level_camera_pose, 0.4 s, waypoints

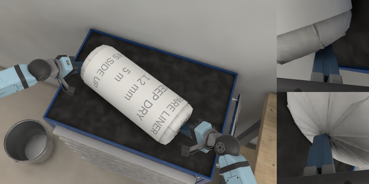R 170 923 268, -59 62 52, -30 -76 58, 0. L -223 917 515, 68 61 41, -65 76 -6, 0. Camera 1005, 0 91 41, 100 0 0
R542731317441562552470424558000 L444729379568561541435576494000

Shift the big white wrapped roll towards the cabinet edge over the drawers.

R542730320432561539459423548000 L436729358560559554440578482000
